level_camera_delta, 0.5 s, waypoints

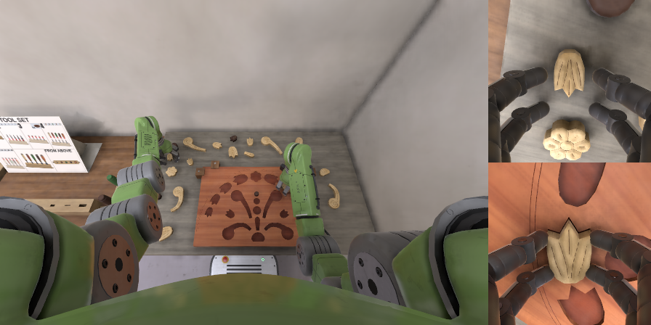R 198 787 322, 6 100 -5, -69 0 -73, 35, tips 19 -25 146, 18 25 146, -18 22 146, -18 -23 146. L -383 817 485, 1 100 0, 96 -1 30, 39, tips 18 28 146, 18 -28 146, -18 -27 146, -18 27 146. Base. Head 0 60. Camera 838, 0 87 49, 100 0 0

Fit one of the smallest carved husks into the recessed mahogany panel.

R503504498507500507485t500512496i501483494m501489496r501512496 L500503501500500500501t500501500i500500500m500500500r500499500 B500500500
